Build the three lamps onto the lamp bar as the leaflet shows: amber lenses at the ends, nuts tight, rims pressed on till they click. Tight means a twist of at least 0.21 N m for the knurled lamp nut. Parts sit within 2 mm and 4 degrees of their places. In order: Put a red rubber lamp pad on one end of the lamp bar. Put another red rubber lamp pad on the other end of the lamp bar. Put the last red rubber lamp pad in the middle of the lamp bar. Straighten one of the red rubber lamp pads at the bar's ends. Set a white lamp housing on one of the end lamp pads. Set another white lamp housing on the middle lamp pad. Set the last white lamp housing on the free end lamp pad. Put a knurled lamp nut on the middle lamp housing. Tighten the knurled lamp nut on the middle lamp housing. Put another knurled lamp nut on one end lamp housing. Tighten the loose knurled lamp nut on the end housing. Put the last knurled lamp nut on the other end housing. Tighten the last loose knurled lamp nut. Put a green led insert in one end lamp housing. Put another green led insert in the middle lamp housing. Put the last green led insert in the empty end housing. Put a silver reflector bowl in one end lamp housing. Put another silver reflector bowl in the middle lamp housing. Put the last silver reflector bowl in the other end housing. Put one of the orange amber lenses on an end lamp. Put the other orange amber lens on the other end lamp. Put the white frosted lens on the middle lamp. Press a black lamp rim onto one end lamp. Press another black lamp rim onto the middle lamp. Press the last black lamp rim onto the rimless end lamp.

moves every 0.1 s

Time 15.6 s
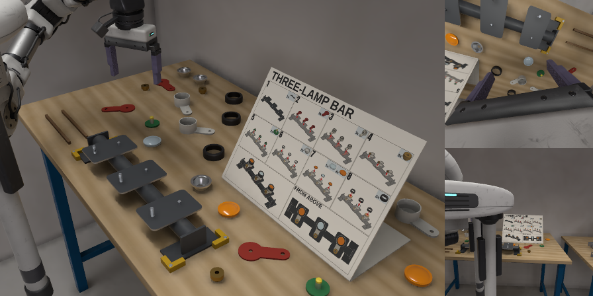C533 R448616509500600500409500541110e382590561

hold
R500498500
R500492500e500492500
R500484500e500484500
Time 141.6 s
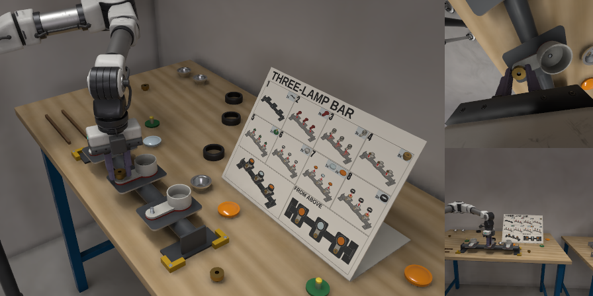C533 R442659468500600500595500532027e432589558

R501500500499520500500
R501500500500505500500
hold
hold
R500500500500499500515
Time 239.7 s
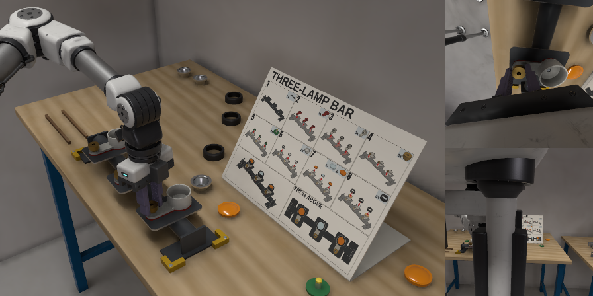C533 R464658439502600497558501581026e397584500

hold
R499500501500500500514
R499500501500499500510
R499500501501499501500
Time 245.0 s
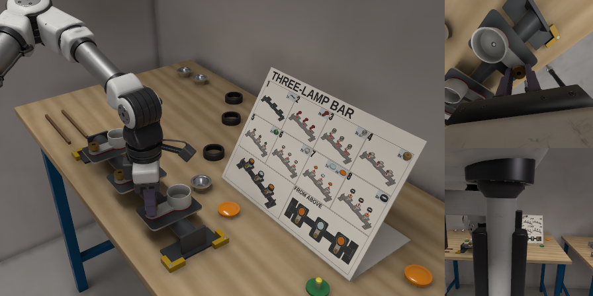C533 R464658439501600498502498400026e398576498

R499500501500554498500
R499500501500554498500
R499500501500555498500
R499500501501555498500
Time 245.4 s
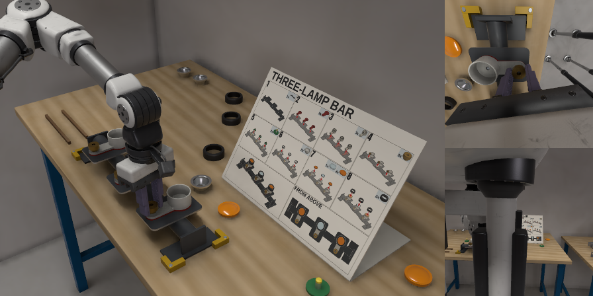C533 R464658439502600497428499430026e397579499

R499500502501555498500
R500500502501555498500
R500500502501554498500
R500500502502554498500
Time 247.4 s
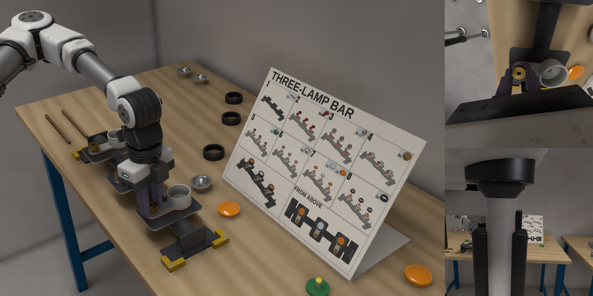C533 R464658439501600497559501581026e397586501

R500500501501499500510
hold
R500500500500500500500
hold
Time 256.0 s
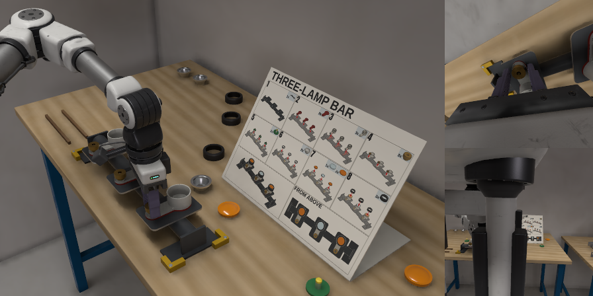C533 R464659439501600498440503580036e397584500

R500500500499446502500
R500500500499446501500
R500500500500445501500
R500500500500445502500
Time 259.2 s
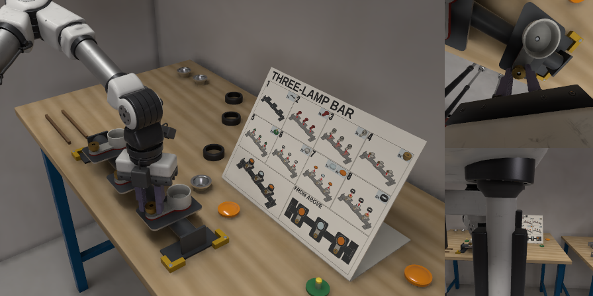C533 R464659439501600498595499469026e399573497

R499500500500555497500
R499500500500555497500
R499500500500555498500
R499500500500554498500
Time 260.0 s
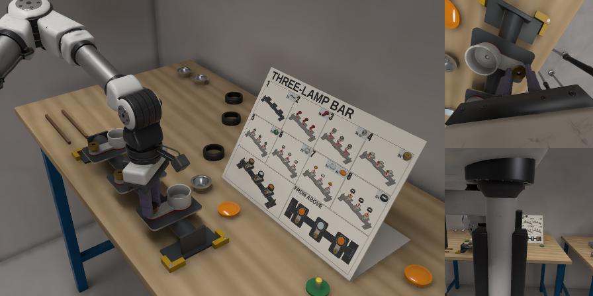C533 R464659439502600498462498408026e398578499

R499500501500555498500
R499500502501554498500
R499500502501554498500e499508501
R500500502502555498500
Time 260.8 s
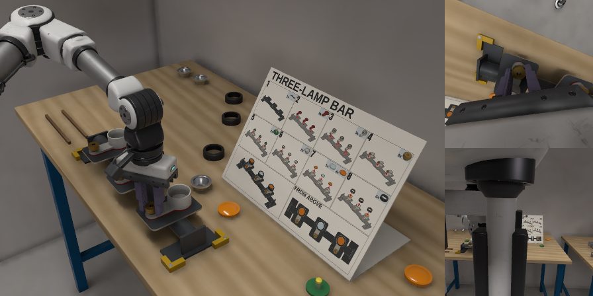C533 R464659439500600497411502545026e398583500

R501500502501555497500
R501500501500554497500
R501500501500554497500
R501500501500555497500
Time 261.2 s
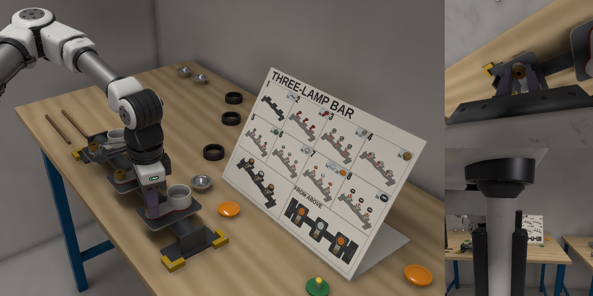C533 R464659439500600498472502596026e398585500

R501500501500555497500
R501500501500555497500
R501500501501551498500
R501500500501532499500
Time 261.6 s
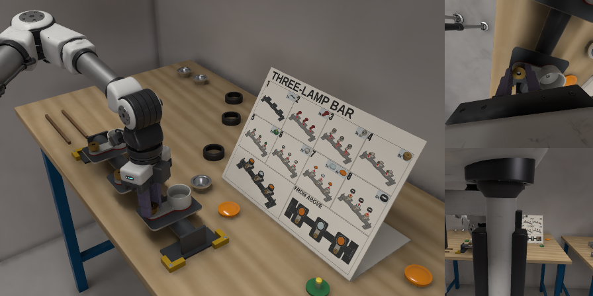C533 R464659439501600498550502586026e397586500

R501500500500511499500
hold
hold
R501500500500500499514
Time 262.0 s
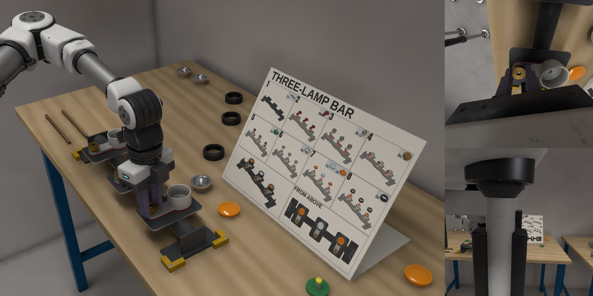C533 R464659439501600498559501581026e397586500

R501500500500500499510
hold
hold
hold
hold
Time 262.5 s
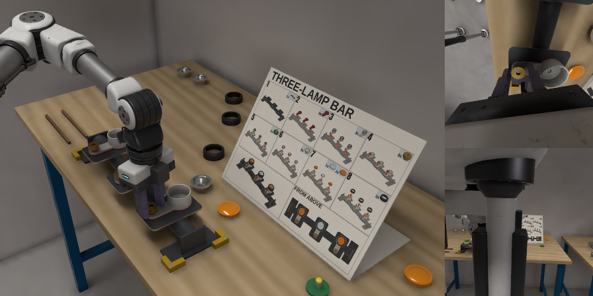C533 R464659439502600498559501581036e397586501

R500500500500496500500
R500500500500477501500
R499500500500457502500
R499500500499447502500e499499500
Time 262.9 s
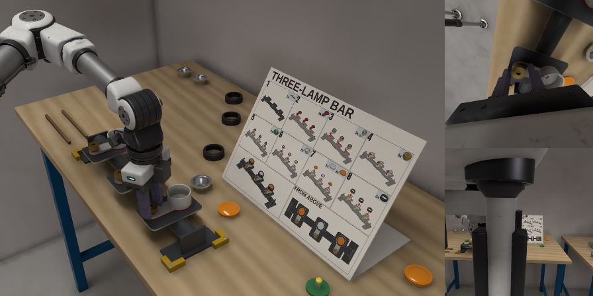C533 R464659439501600498529501596036e398585500

R500500500499446502500
R500500500499445502500
R500500500500445501500
R500500500500446501500
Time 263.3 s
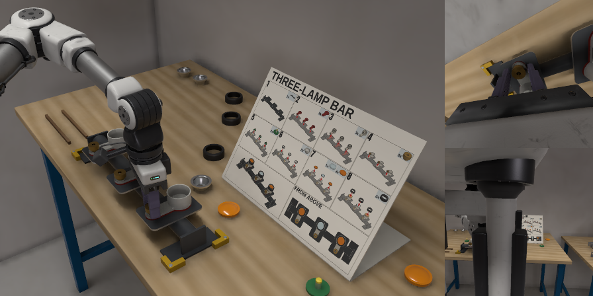C533 R464659439502600498441502580036e398583500

R500500500499446502500e500500500
R500500500499445502500
R500500500499445502500
R500500500499446501500
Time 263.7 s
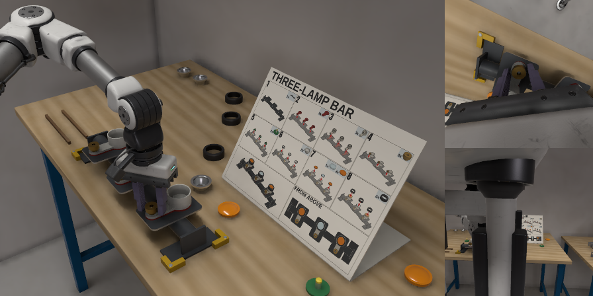C533 R464659439501600498402502521036e398583500

R500500500499446501500
R500500500499445502500
R500500500499445502500
R500500500500445502500e501497500
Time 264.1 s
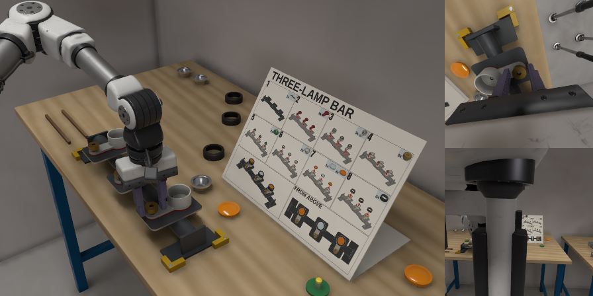C533 R464659439501600497418500443036e398580499

R500500500500446502500
R500500500499446501500
R500500500499445501500
R500500500499445502500
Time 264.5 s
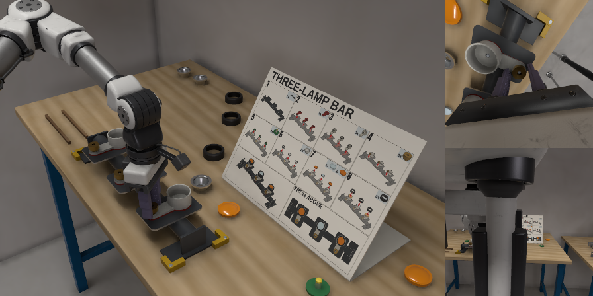C533 R464659439502600498486498401036e398579499

R500500500499446502500
R500500500500446502500
R500500500500445502500
R500500500499445501500e500496498
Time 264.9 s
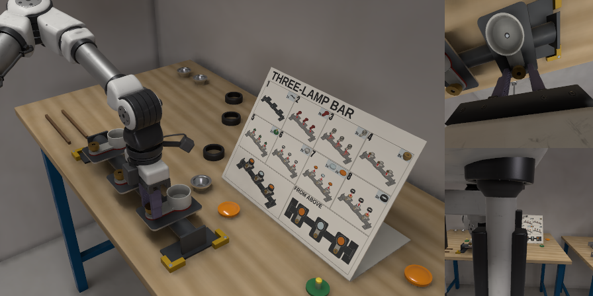C533 R464659439501600498563497422036e399576498

R500500500499445501500
R500500500499446502500
R500500500500446502500
R500500500500445502500
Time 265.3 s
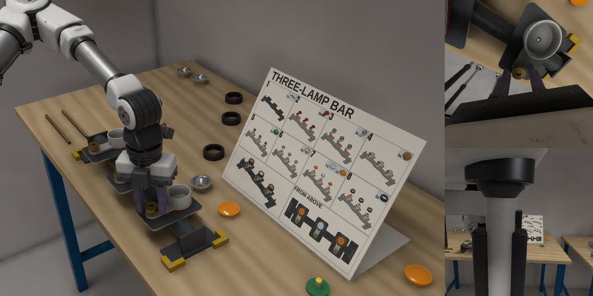C533 R464659439502600498600498493036e399573497

R500500500499449502464e501495498
R500500500499468501500
hold
hold
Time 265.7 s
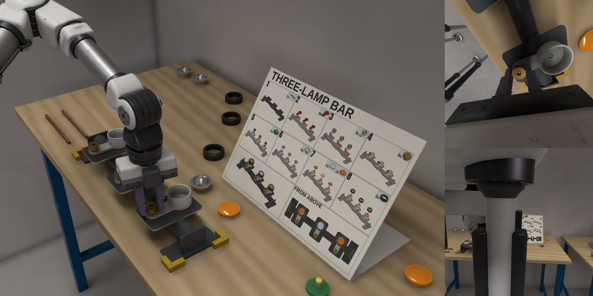C533 R464659439501600498591500541027e399571497

hold
hold
R500500500500504500500
R500500500501524499500
R500500500501545498500
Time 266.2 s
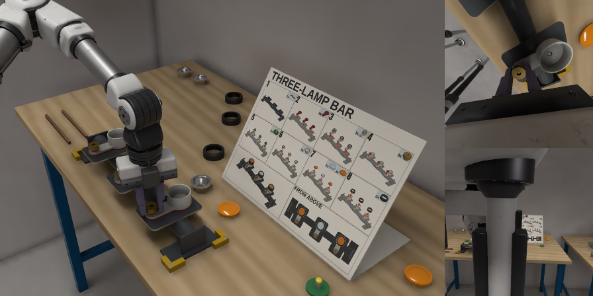C533 R464659439501600498596500527026e399572497

R500500500501555498500
R500500500501558497500
R500500500500558497500
R499500500500557497500
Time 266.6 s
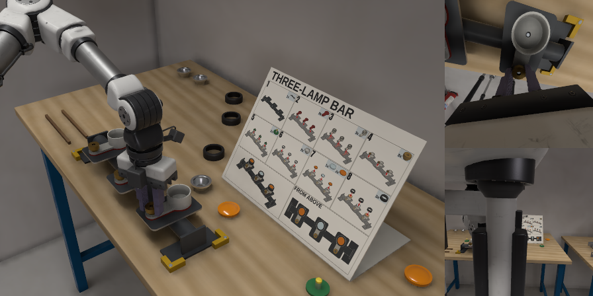C533 R464659439501600498584498445026e399575498

R499500500500557497500
R499500500500558498500
R499500500500558498500
R499500501500558498500
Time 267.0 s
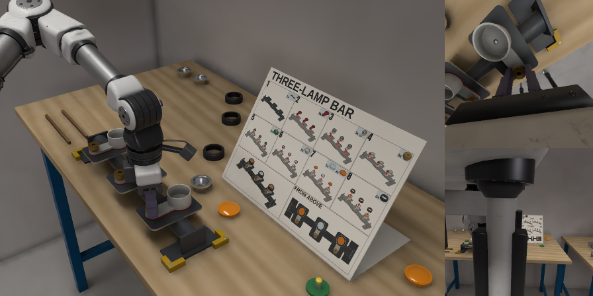C533 R464659439501600498502498400026e398578499

R499500501500558498500
R499500501500557498500
R499500501500557498500
R499500501501558498500
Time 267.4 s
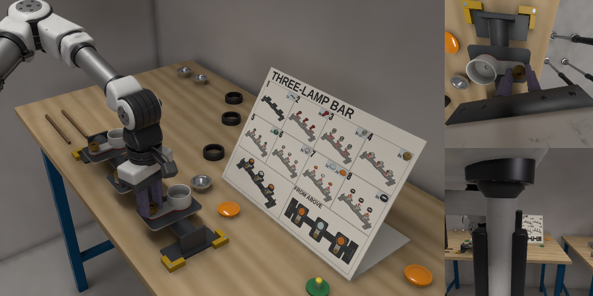C533 R464659439502600497425499434026e397581500

R500500501501558498500
R500500501501557498500
R500500502501557498500
R500500502501558498500
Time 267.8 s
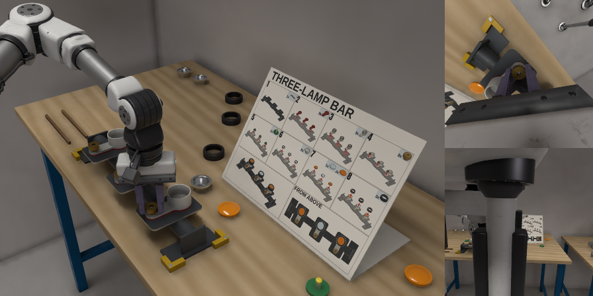C533 R464659439501600497400501503026e397582500

R500500501501558497500
R500500501501557497500
R501500501501557497500
R501500501501558497500
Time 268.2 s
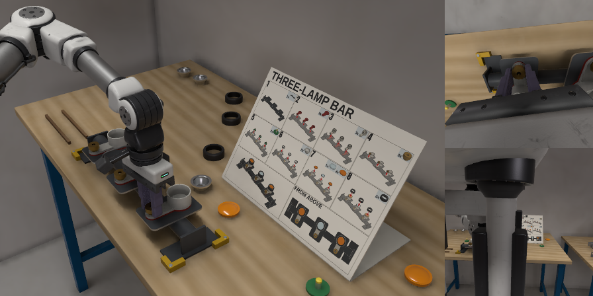C533 R464659439500600498438502578026e398584500

R501500501500558497500
R500500501500557497500
R500500501500557497500
R500500500500554498500e499508501
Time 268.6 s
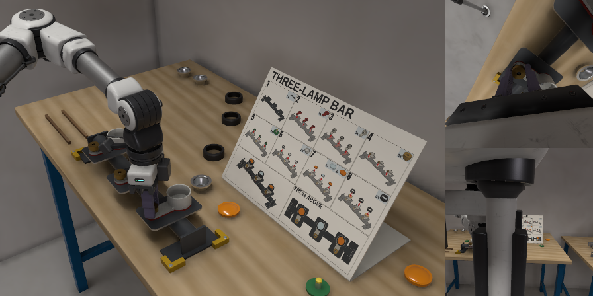C533 R464659439501600498519502598026e397585500

R500500500500535499500
hold
hold
hold
R500500501500501500515
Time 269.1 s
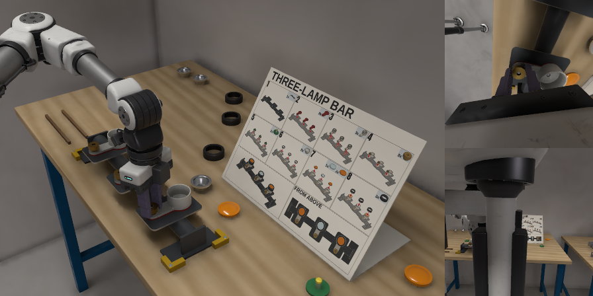C533 R464659439501600498547502588027e397587501

R500500501500501500509
hold
hold
hold
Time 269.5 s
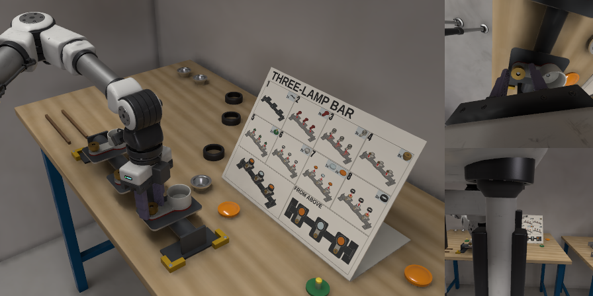C533 R464659439501600498548502588036e397587501

hold
hold
hold
R501490499
R502480499
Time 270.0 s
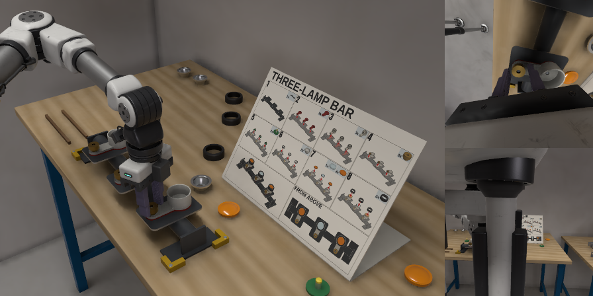C533 R464656439501600497548502588036e397586501

R508476497501498500500
R517477493501497500500
R530482486500496500500
R540488482500494501500
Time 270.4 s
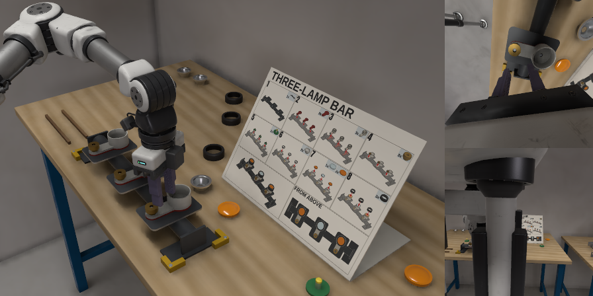C533 R474647434501600498543501590036e405581498

R546494479500492501500
R548498478500491500500
R549501478501491499500
R549502478501491500500
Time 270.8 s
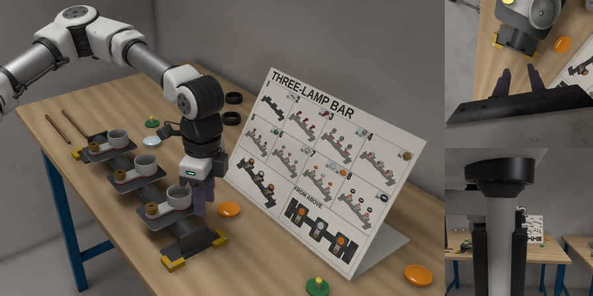C533 R495647425500600499531501595036e426580489

R550504477500490500500
R550505477500490499500
R549508478501490499500
R549509478501490500500
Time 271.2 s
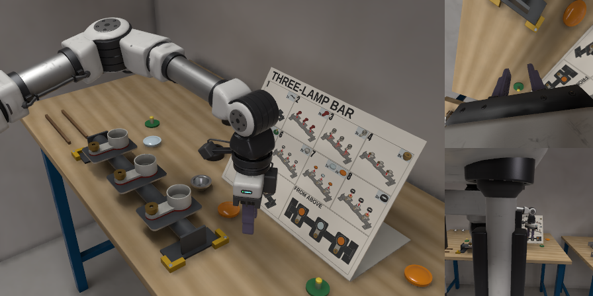C533 R516649415500600500516500599036e445583476

R549512478500490500500
R548514479500491499500
R546517480500492499500
R542519482500493499500
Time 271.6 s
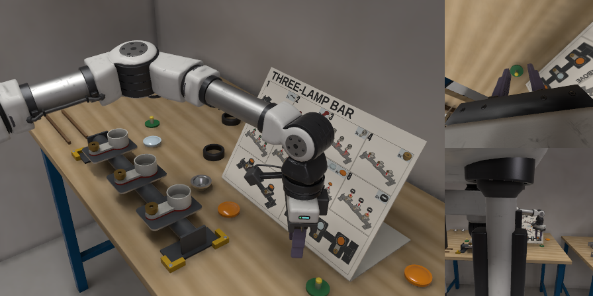C533 R537655406499600499503501600036e460588458

R533522486501495499500
R524523491501496499500
R514520495
R507515498500499499500
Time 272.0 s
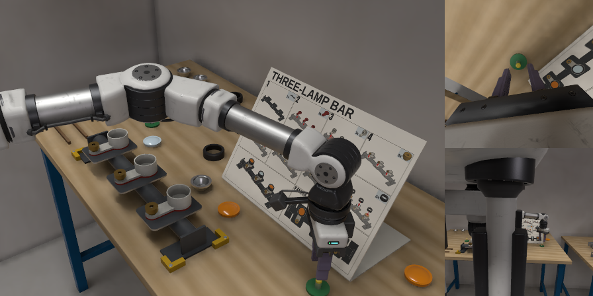C533 R545664402499600500498500600036e467595446

R502509500
hold
hold
hold
hold
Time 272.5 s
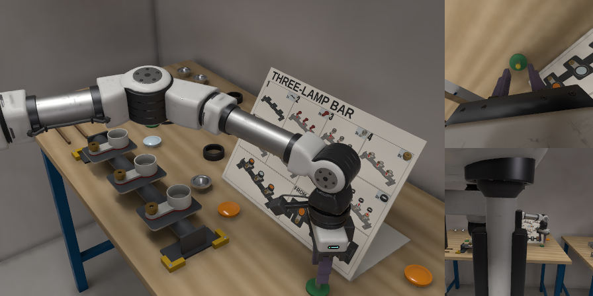C533 R546665402500600500498500600036e467596446

R500508500
R500516499
R499518499
R499515499
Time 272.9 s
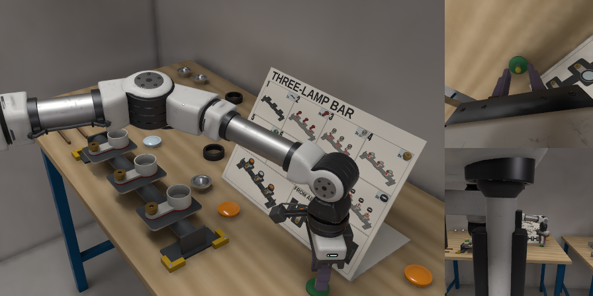C533 R546671402500600500498500600036e467599445

R500508500
hold
hold
R500500499500499500464
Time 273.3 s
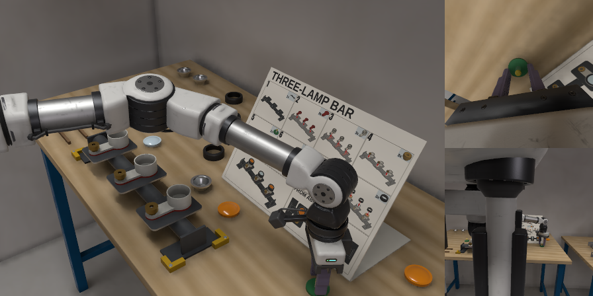C533 R546673402500600500498500600036e467600445

hold
R500500500
hold
hold
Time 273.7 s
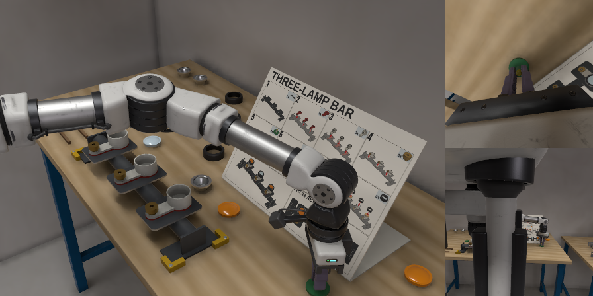C533 R546673402500600500497500600011e467600445

hold
hold
hold
R500490500
R500480500
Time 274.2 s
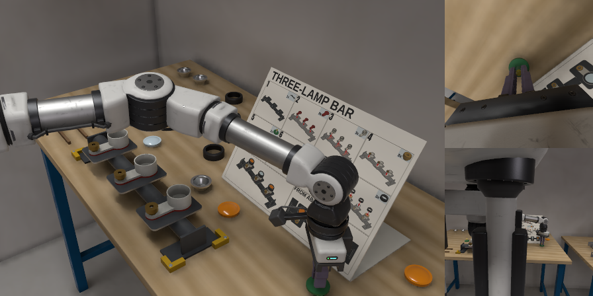C533 R546670402500600500497500600011e467599445

R500476500
R500479500
R500487500
hold
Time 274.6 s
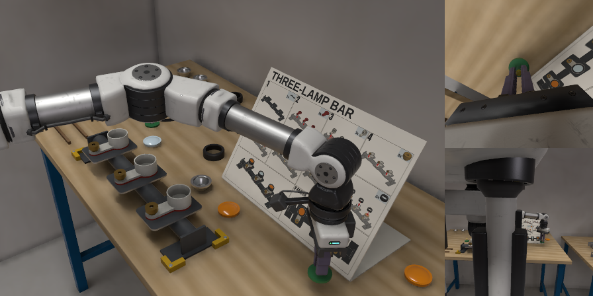C533 R546663402500600500497500600011e467595446

hold
hold
R492497506
R484493511500499500500
R475488518500497500500
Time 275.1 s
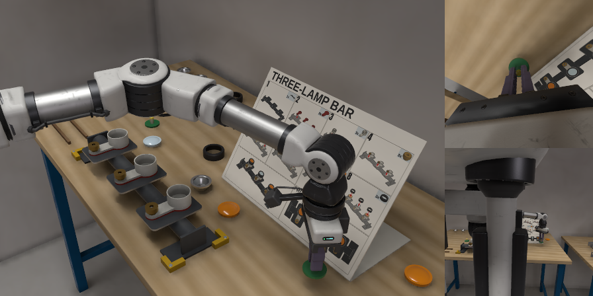C533 R542661404501600500496500600011e464593450

R469485522500496501500
R464481525500495501500
R460480527500494501500
R459479528500493501500
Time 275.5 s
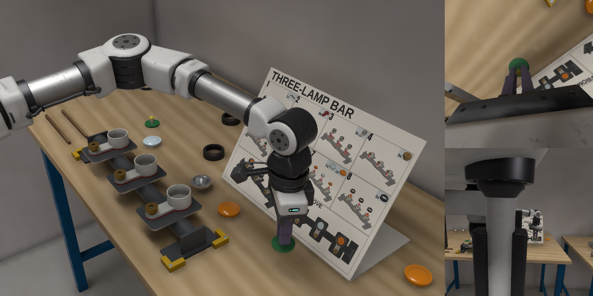C533 R527654415501600500489500599011e453586467

R460478528499493501500
R460478528499493501500
R459479528500493501500
R458481528500493501500
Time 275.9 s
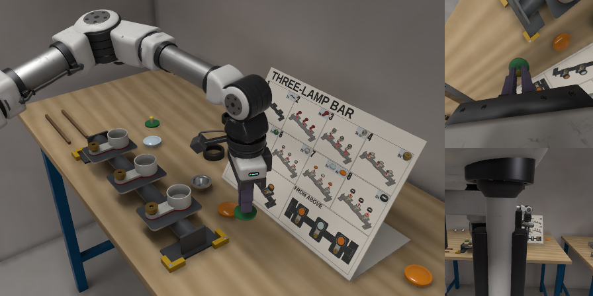C533 R510645427501600500479500598011e437579482

R458483529500493501500
R458487530500493501500
R458492530500494501500
R459499528500495501500
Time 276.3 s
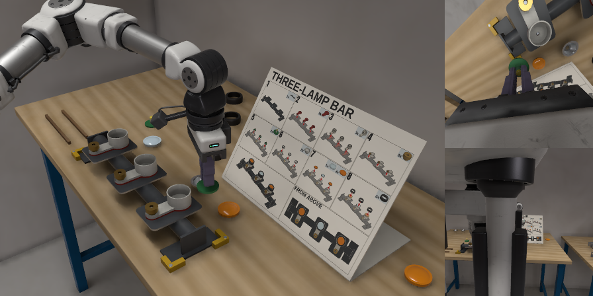C533 R491639439500600500469500595011e418575492

R462507526500495501500e457497515
R471514520500496501500
R480518514500498500500
R490518507500499500500
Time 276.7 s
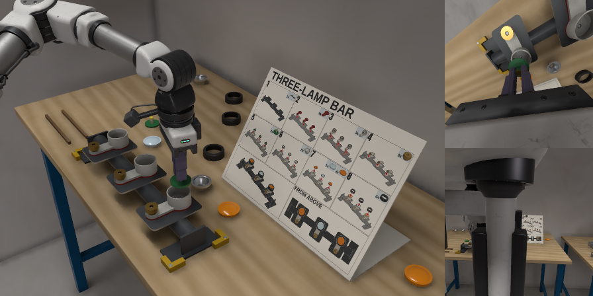C533 R478644448500600500464500593011e403575497

R496514502
R499508500
hold
hold
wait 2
